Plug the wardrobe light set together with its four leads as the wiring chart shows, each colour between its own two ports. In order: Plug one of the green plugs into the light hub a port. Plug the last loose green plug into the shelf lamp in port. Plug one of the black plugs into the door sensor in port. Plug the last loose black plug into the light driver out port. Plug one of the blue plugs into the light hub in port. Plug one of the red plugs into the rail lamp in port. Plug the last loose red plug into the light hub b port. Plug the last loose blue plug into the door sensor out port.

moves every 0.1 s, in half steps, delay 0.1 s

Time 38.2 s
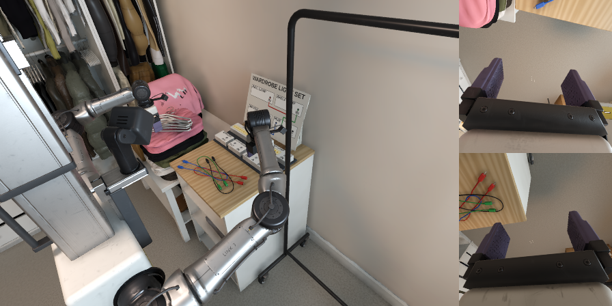C539 R508669445500600500561500421094e507650368 L390659511500600500561500421094e317625476

hold
R500496500 L500498500
R500490500e500490500 L500490500e500490500
R500480500e500478500 L500478500e500478500
R500470500e500468500 L500468500e500468500
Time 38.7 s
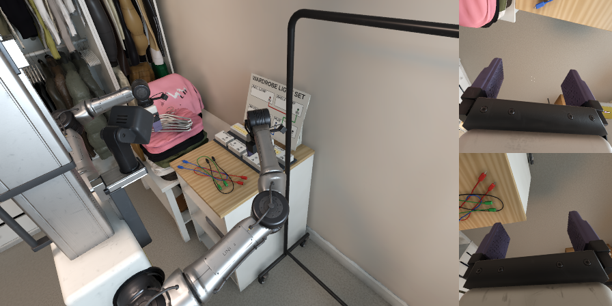C539 R508668445500600500561500421094e507650368 L390657511500600500561500421094e317625476

R500460500e500462500 L500462500e500462500
R500452500e498456501 L500454500e502456499
R500450500e496454501 L500450500e502454499
R500454500e498456501 L500454500e502456499
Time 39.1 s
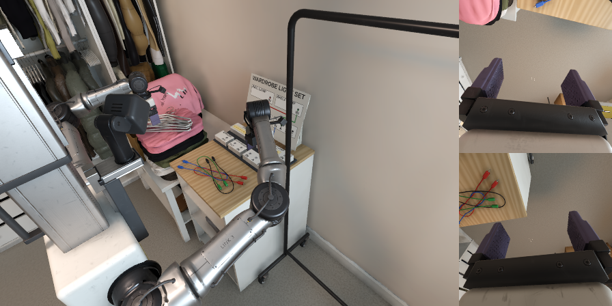C539 R508659445500600500561500421094e507641368 L390648511500600500561500421094e317616476

R500460500e500460500 L500460500e500460500
R500462500e500462500 L500462500e500462500
R500464500e500462500 L500464500e500462500
R500464500e500462500 L500464500e500462500
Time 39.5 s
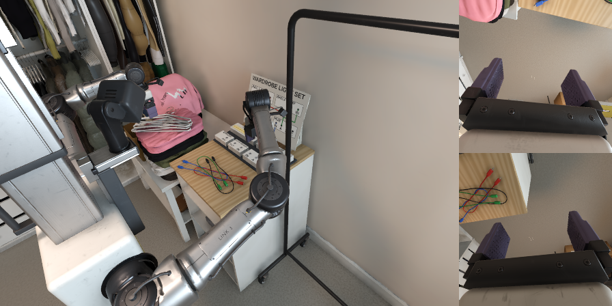C539 R508649445500600500561500421094e507632368 L390639511500600500561500421094e317607475

R500464500e500464500 L500464500e500464500
R500464500e500464500 L500464500e500464500
R500464500e500464500 L500464500e500464500
R500462500e500462500 L500462500e500462500
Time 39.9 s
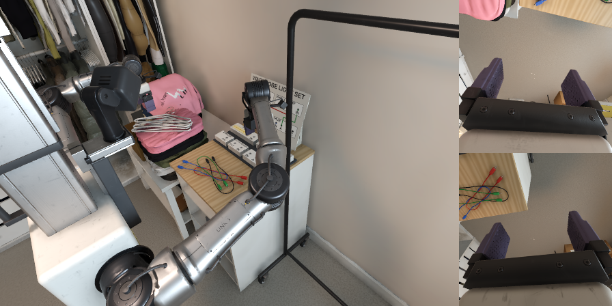C539 R508642445500600500561500421094e507624368 L390631511500600500561500421094e317599475

R500462500e500464500 L500462500e501462502
R500460500e500460500 L500460500e501460502
R498460501e500458500 L500460500e500460500
R500462500e500460500 L500462500e500462500
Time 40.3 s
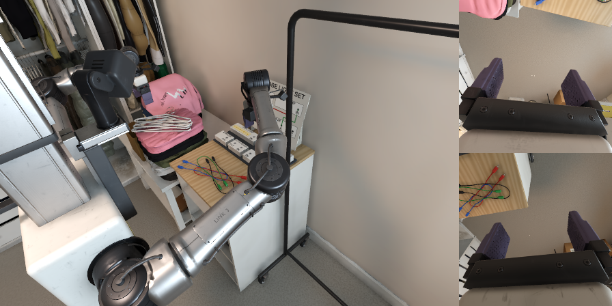C539 R508633445500600500561500421094e507616368 L390623511500600500561500421094e317591475

R500462500e500462500 L500462500e500462500
R500462500e500462500 L500462500e500462500
R500462500e500462500 L500462500e500462500
R500462500e500464500 L500462500e500462500
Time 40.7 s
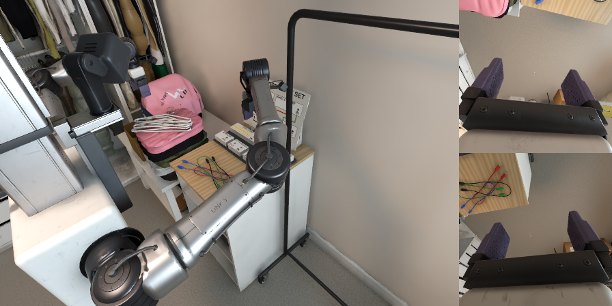C539 R508625445500600500561500421094e507607368 L390614511500600500561500421094e317582475

R500462500e500462500 L500462500e500460500
R501460502e500460500 L500460500e500460500
R500464500e500462500 L500464500e499462503
R500470500e504466499 L500472500e497466503
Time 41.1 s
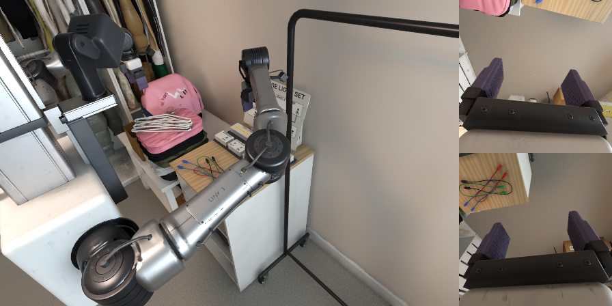C539 R508616445500600500561500421094e507599368 L390606511500600500561500421094e317574475

R500482500e502476499 L500482500e499476503
R500492500
L500498500
hold
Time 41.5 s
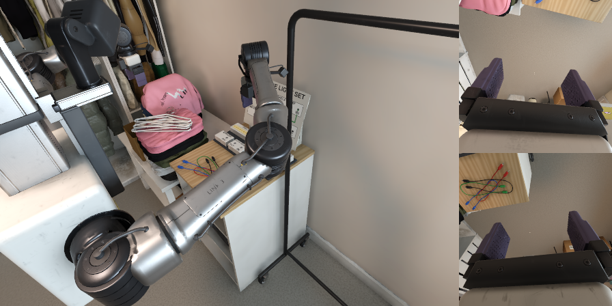C539 R508613445500600500561500421094e507594368 L390603511500600500561500421094e317569476

hold
hold
hold
B500501496
B500502488
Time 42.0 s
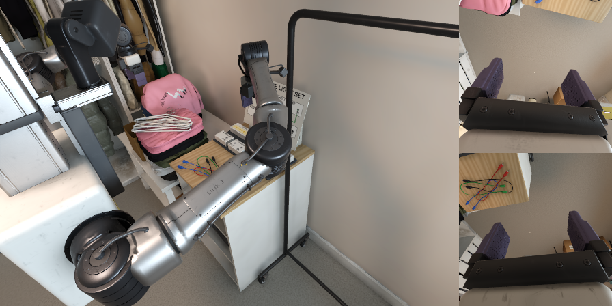C539 R508613445500600500561500421094e507594368 L390603511500600500561500421094e317569476

B500503478
B500505469
B500506461
B499508453
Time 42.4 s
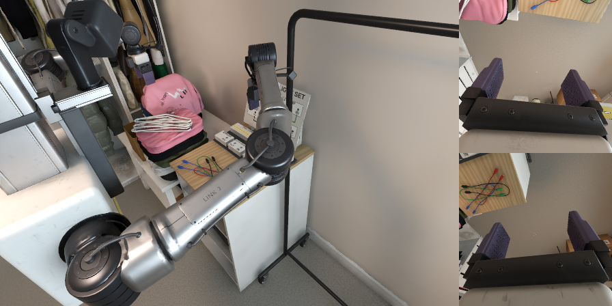C539 R514613437500600500555500417094e507594362 L401603512500600500555500417094e324569481

B499509445
B499510439
B498511433
B497512428
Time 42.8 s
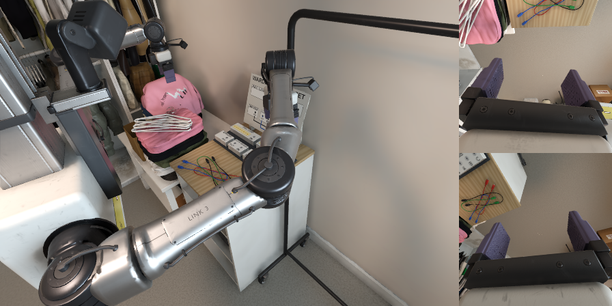C539 R524613418500600500540500409094e505594346 L425603511500600500540500409094e343569493

B497513423
B496513420
B494513419
B494513419
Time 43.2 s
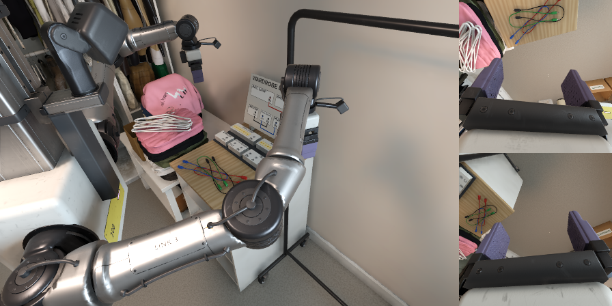C539 R531613389500600500518500402094e496594324 L457603503499600500518500402094e372569504

B493513419
B492512420
B492511422
B492510425
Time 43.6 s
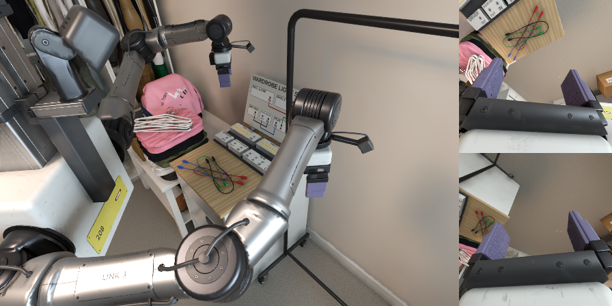C539 R530613357499600500494500400094e481594303 L485603485499600500494500400094e404569507

B492509430
B492508436
B493506443
B494505450
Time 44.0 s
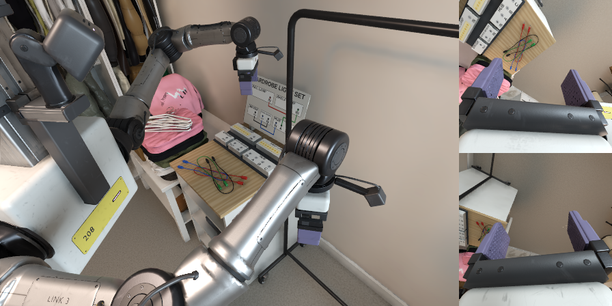C539 R522613331500600500474500404094e462594287 L505603465499600500473500404094e430569503

B495504457
B495503465
B496502475
B498501484
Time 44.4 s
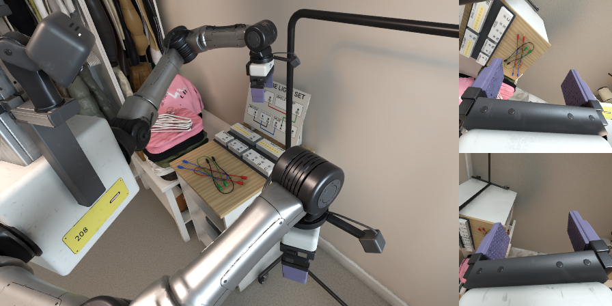C539 R515613316500600500462500407094e449594279 L514603451500600500462500407094e446569497

B500500493
hold
hold
hold
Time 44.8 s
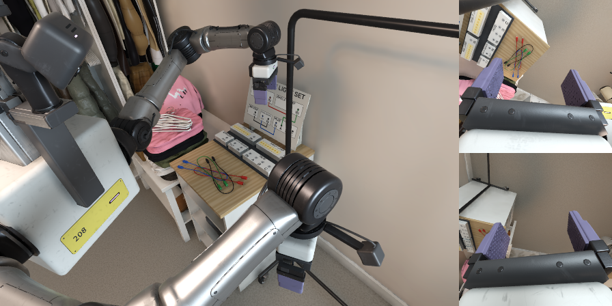C539 R514613313499600500460500408094e446594277 L515603449500600500460500408094e449569495

hold
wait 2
L500504500
L502512499
L502522499e509526507
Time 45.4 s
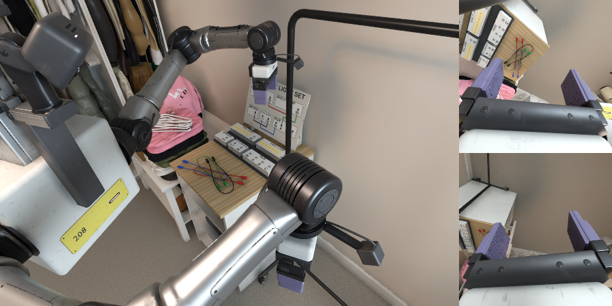C539 R514613313499600500460500408094e446594277 L515603449500600500460500408094e449569496

L504532499498502501500e513542512
L503542497e512548515
L501550497497500499500e510554515
L502556499497498497500e510564515
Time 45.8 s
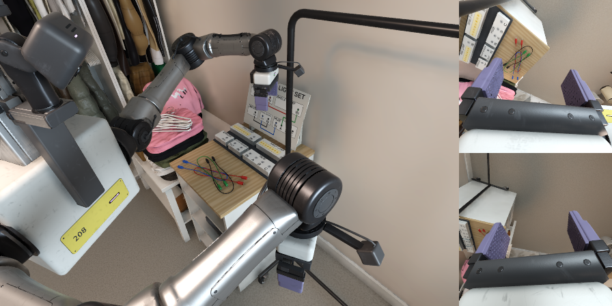C539 R514613313499600500460500408094e446594277 L516610448499600499459499409094e452576498

L500562500497498497500e510576515
L498566501495496498500e505586518
L495570504494494496500e496594519
L492574507493492494500
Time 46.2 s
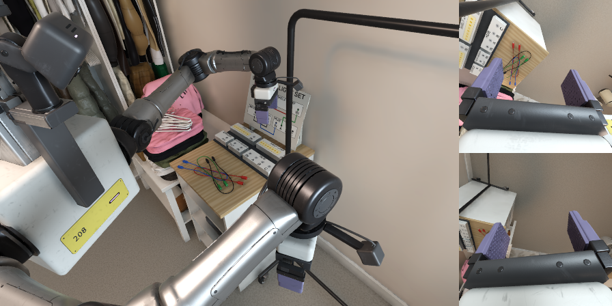C539 R514613313499600500460500408094e446594277 L516623448501600496461497408094e453592501

L488576509493488494500
L485576512493486492500e474604510
L481576518493482492500e462604508
L475576524493476492500e449604507
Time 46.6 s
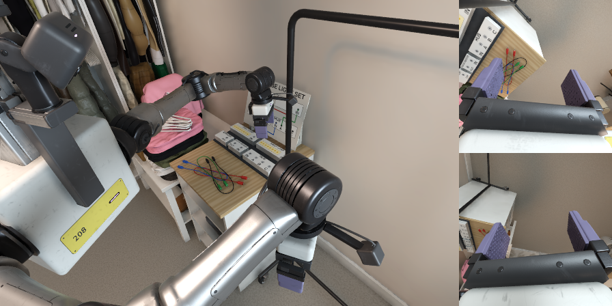C539 R514613313499600500460500408094e446594277 L514639450507599492469494405094e449615504

L470572529495472491500e441604501
L467568536496470491500e431596499
L460564541496468491500
L454562548499466492500
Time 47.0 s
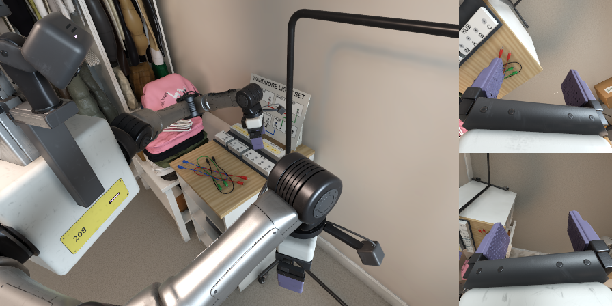C539 R514613313499600500460500408094e446594277 L508654457515598489488491401094e437637505

L448556550502464493500
L445550553502462495500
L442544554502460495500
L440538555505462496500
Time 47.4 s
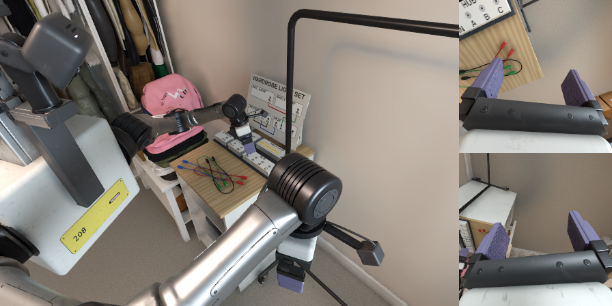C539 R514613313499600500460500408094e446594277 L497667467523597495514491401094e417653502

L436534552507464497500
L438528550507466497500
L441522546507468497500
L445516542508472499500
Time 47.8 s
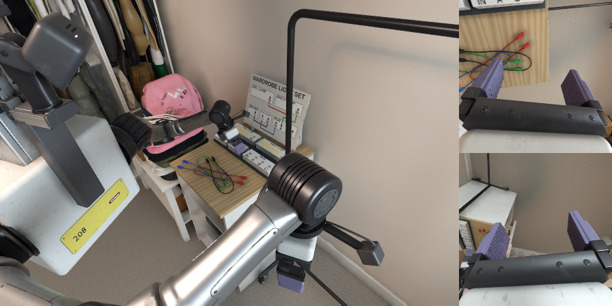C539 R514613313499600500460500408094e446594277 L483674479526596505540494409094e398661497

L452512536508476499500e446516476
L458510529506480500500
L467506519506484500500
L478504515504490500500
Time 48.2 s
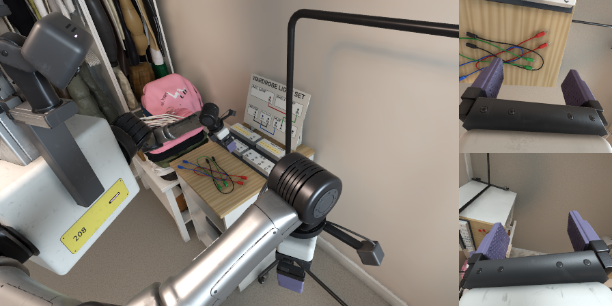C539 R514613313499600500460500408094e446594277 L472677487525596515557498418094e386665492

L488502509502494499500
L496500501500498500500
hold
hold
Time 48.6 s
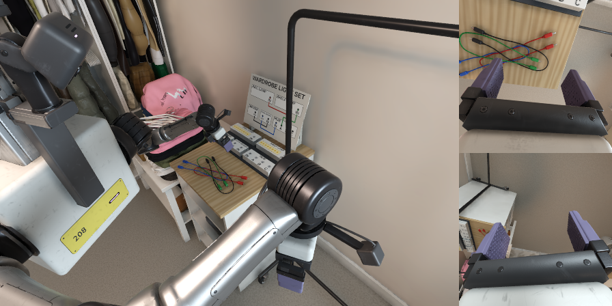C539 R514613313499600500460500408094e446594277 L469677489525595518561500421094e383665491

hold
L498504501496496501460
L498508501492492501460
L494514500484486504460e496498501
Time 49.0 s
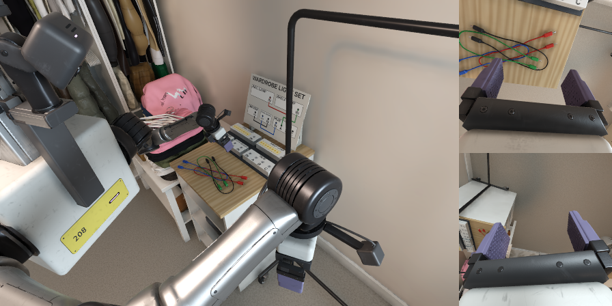C539 R514613313499600500460500408094e446594277 L469678489524596517562499422094e383665490

L492518501479480506500e492490507
L491520504474478506460e494496500
L492522501472476506460e493498498
L491524499472476506500e492494501
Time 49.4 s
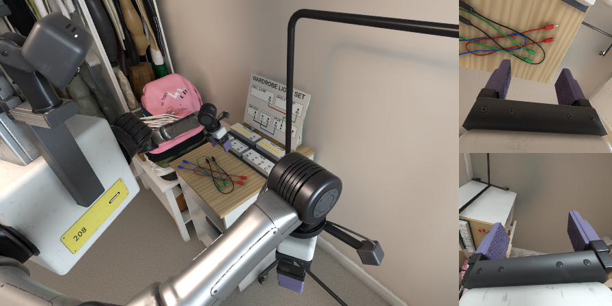C539 R514613313499600500460500408094e446594277 L467682489518598504573489433067e382665491

L492522501474476506500e492502497
L492522501472476506500e496512489
L492522501472476506500e493506494
L493520503474476506500e487494501
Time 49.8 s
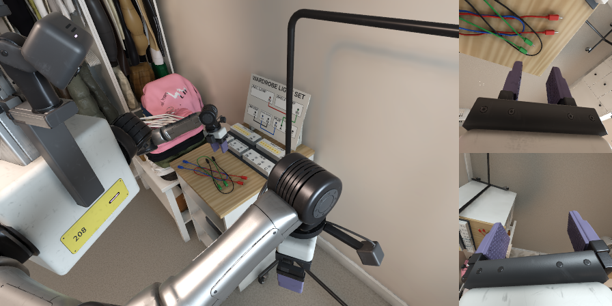C539 R514613313499600500460500408094e446594277 L466687489515598487585481451041e381665489

L491520504474474506500e488500496
L490520502472474506500
L492520501472476504500
L492520501472476506500
